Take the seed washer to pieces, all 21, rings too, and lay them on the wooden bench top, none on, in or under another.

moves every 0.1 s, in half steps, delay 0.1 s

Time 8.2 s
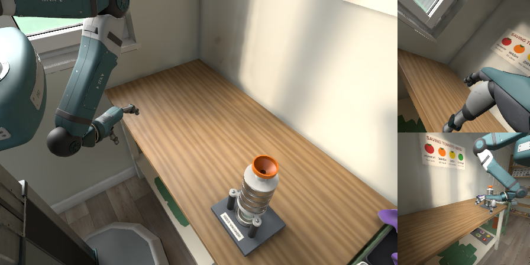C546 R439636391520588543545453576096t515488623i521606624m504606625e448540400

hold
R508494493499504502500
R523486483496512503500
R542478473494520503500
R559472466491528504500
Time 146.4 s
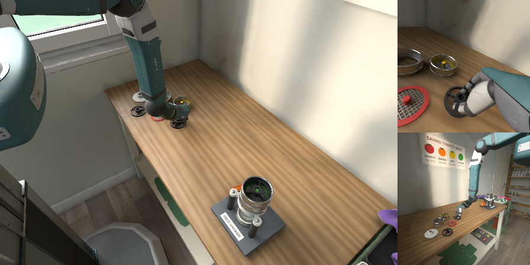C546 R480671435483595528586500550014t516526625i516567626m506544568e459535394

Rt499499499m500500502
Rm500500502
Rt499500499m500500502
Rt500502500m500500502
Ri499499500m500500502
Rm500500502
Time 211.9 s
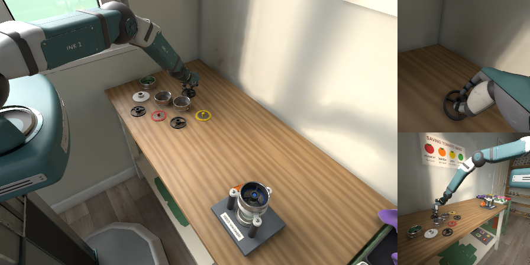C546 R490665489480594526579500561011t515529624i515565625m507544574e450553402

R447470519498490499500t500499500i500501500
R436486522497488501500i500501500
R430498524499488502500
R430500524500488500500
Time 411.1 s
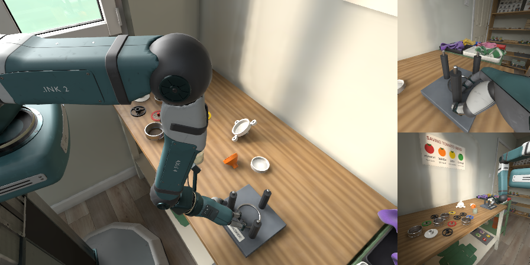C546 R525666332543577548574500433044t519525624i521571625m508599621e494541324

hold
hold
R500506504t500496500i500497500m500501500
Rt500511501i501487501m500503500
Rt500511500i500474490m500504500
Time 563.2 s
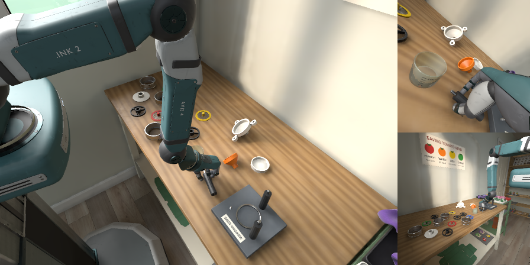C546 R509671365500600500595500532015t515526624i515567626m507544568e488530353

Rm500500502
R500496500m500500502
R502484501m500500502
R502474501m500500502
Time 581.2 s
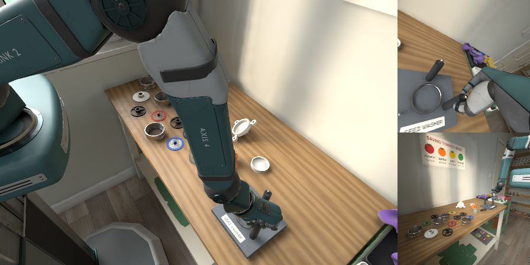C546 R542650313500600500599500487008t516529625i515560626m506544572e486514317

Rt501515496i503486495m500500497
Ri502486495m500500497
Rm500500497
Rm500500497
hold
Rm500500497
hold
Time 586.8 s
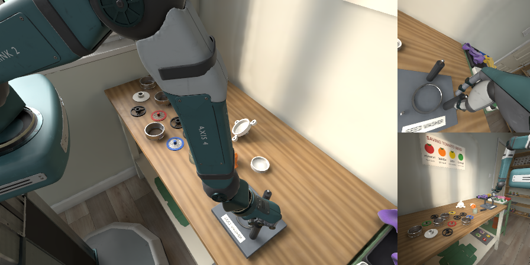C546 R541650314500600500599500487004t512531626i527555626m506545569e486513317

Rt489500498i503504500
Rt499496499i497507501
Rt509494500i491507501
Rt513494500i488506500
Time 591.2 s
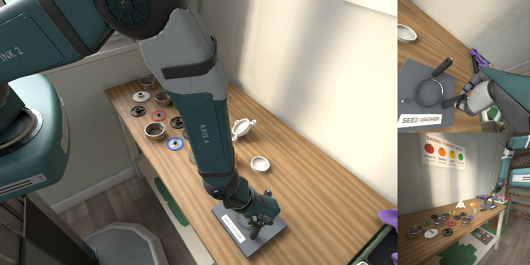C546 R541650314501599488600500505006t515532624i516561625m507545563e486514318

Rt500495499i499505499m500500501
Rt500490500i499512500m500500502
Ri499509500m500499507
Rt500496500i500504500m500500506
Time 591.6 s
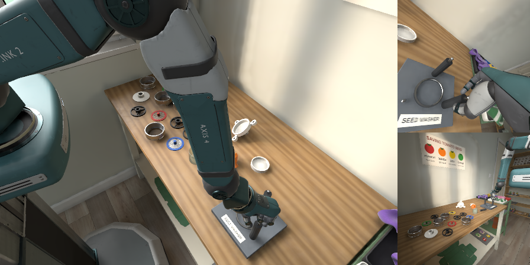C546 R541650314501599488600500505018t515524624i515570625m507545564e486514318

Rm500500506
Rt500501500m500500505
Rm500500502
R501496498503502499500m500500502
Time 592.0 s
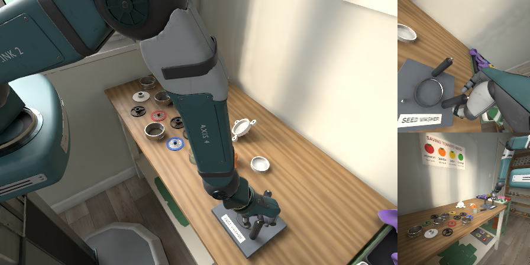C546 R541650314501599488600500505021t515522624i515572625m507544572e486514318

R502492496503506499500m500500502
R502490496505508498500
R501488498507510499500
R501486498509512500500
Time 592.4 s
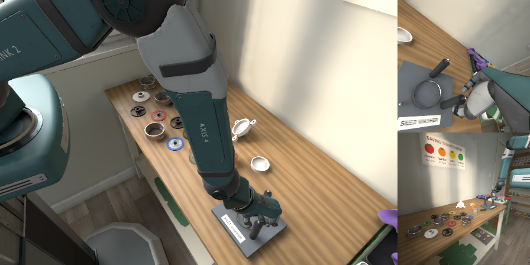C546 R542649314501600491600499501021t515522624i515572625m507544574e486513318

R499486497509514500500
R499486497510514499500
R499486497510514499500
R501488498510514499500
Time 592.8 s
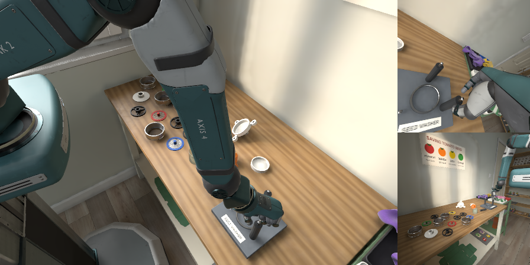C546 R541645313501600498599499489021t515522624i515572625m507544574e484510317

R501488498510514499500
R498488499510516499500
R498490499511516497500
R499492497511516497500
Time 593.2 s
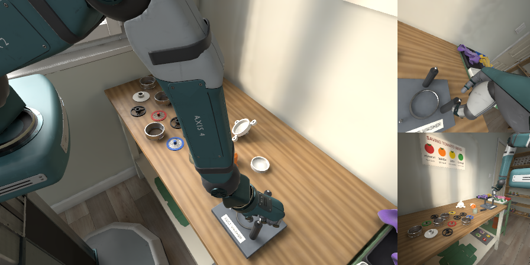C546 R541643314502600505598499480021t515522624i515572625m507544574e483508317

R501492498510514499500
R499492497510514499500
R498492499511514497500
R498492499511516497500
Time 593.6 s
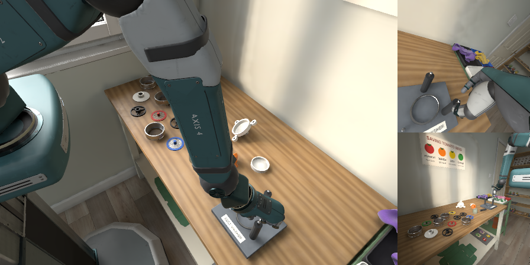C546 R541642313505599512595499470021t515522624i515572625m507544574e483507316

R498490499511514497500
R499492497508512498500
R501494498506510497500
R501496498505508498500
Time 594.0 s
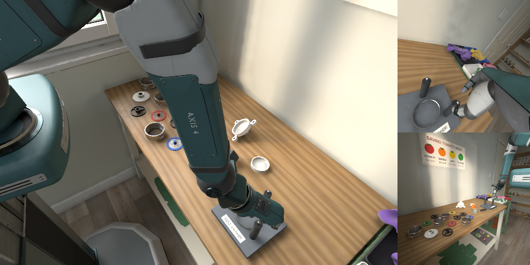C546 R541640313509598518592499460021t515522624i515572625m507544574e482506316

hold
R500498500502502501500
hold
hold
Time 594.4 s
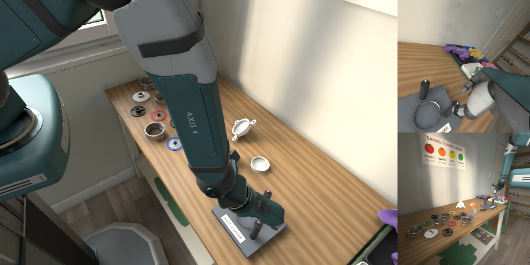C546 R542639313510597520591500458021t515522624i515572625m507544574e482505316

hold
Rt500499501i500502501m500500501
Rt500491502i501511503m499500513
Rt500479502i501523502m498516537
Rt500472499i504527499m497540547
Rt500476496i504521496m498555533
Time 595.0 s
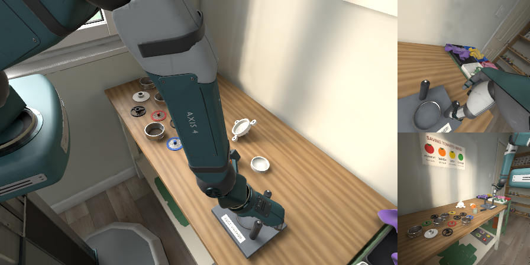C546 R542639313510597520591500458048t515507627i516590628m505550602e482505316

Rt500486497i504511497m500546513
Rt500493498m501527501
hold
Ri501503499
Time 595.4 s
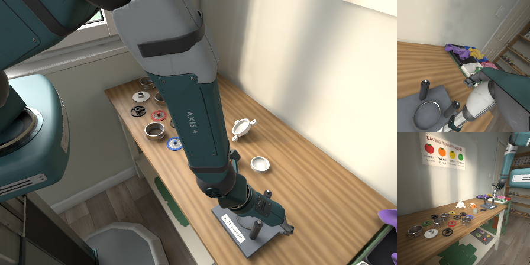C546 R542639313510597520591500458096t515488623i520603625m504605625e482505316

Rm500501500
hold
R500504500t500516501i500490500m500488500
R500510500t500517501i500488500m500487500
R500518500t500514501i500488500m500487500
R500526500t500513500i500489500m500487500
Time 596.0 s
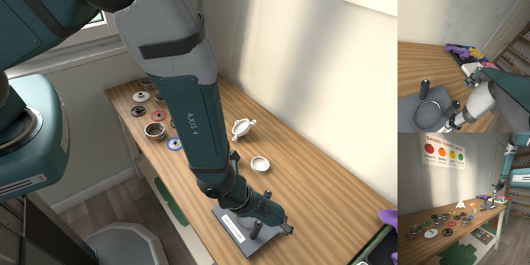C546 R542640313509597520591500458080t515500624i521594626m505597625e482506316

R500532500t500514500i500487500m500488500
R500534500i500488500m500488500
R501530498t500504500i500495500m500495500
R498522499t500502500i500497500m500495500
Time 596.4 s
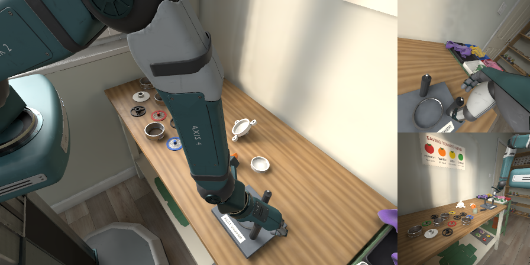C546 R542646313509597520591500458050t515515624i521580625m505582625e485511315

R498514499i500497500m500499500
R500506500t501515497i500489498m500495499
Rt500504500i500497500m500498500
Rt500497500i500503500
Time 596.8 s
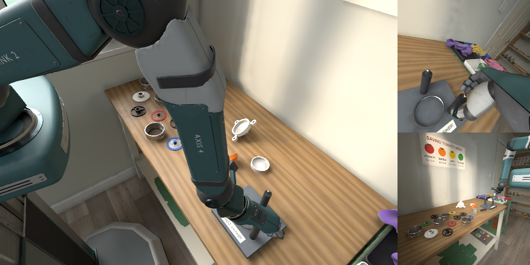C546 R542650313509597520591500458040t515520624i521574625m505578625e486514315

hold
R498500499t500502500i500496500m499496500
R499500497501502498500t500504500i500496500
R500500496i500496500m500496500
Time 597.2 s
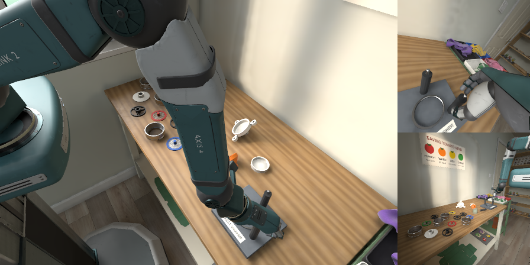C546 R541650313509597520591500458041t515519624i521575625m504576625e486514315

R499500497500500500500t500503500i500496500m500496500
Rt500503500m500496500
Ri500496500m500496500
Rt499503500i500496500m500496500
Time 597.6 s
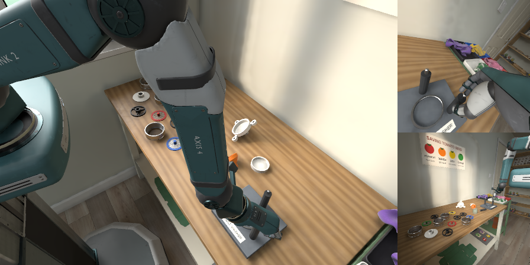C546 R541650313510597520590500457030t516524624i521569625m504570625e486514315

Rt499503500i500496500m500496500
Rt500503500i500496500m500496500
Rt500503500i500496500m500496500
Rt500503500i500496500m500496500
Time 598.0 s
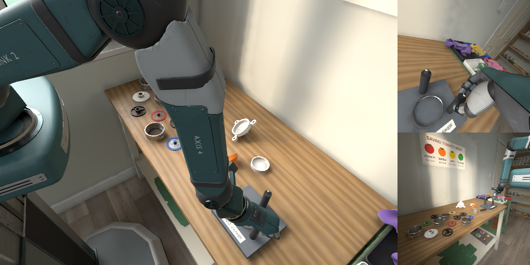C546 R541650313510597520590500457022t515527624i521564625m504565625e486514315

Rt500499500i500496500m500496500
Rm500496500
Ri500501500m500496500
Rm500495500
Rt501510498i500493498m500498499
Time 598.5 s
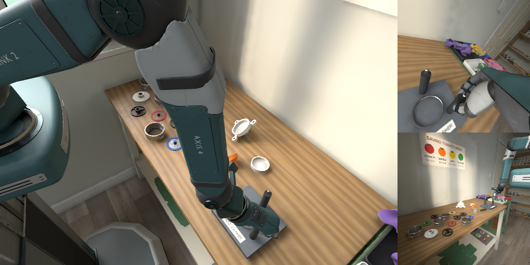C546 R541650313510597520590500457019t515527624i521561625m504559625e486514315

Rt502525492i499483494m501493496
Rt502525492i499483494m501493496
Rt502526491i499482493m500492496
Rt503530487i499479491m500490495
Rt504537483i499475488m501488494
Rt504534484i498477489m501489494
Rt503532486i498478490m501489495
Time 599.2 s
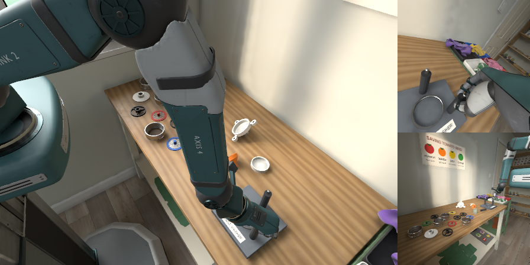C546 R541650313510597520590500457013t516531624i521559625m504558625e486514315

Rt504536483i499475488m501488494
Rt505540479i498473486m501486493
Rt503534484i497477489m500488494
Rt503536483i498476488
Rt504539480i497473486m501486493
Rt505543476i497471484m502484492
Ri498470483
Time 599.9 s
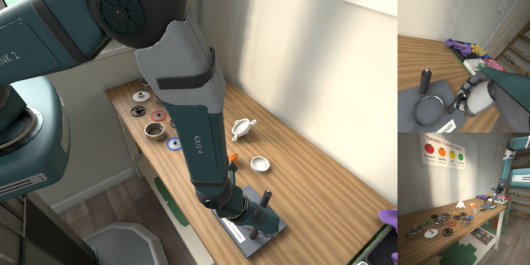C546 R541650313510597520590499457012t515531624i522558625m504558625e486514315

hold
hold
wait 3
R501500503495492502500
R503500504488484505500
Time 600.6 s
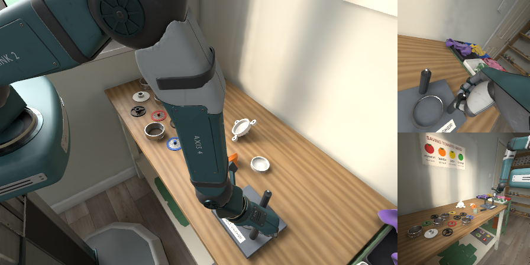C546 R541650313510598520590499457012t516531624i522558625m505559625e486514315

R502500505485478506500
R502500505485478506500
R502500505485478506500
R500502504484478505500
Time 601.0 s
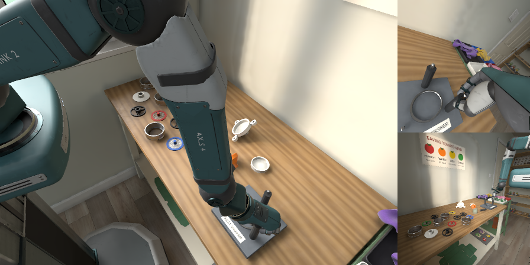C546 R541650313504599511596499471012t518531624i522558625m505558625e486514315

R500502504484476505500
R500502504485478503500
R500502504490486501500
hold
